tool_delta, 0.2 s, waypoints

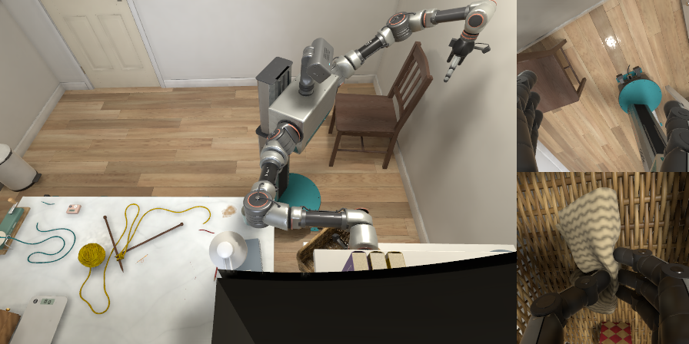R 245 1087 337, -9 99 -8, 79 12 60, 5, tips 0 -1 140, 23 19 146, 0 21 143, -23 19 146. L 817 855 1156, 0 100 0, -54 0 -84, 126, tips 0 76 145, 23 -74 147, 0 -74 147, -23 -74 147. Base. Camera 1335, -5 81 59, 100 6 0

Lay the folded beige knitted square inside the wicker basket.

R500512507493500500495t500507496i500500500m500492498r500499500 L500500500
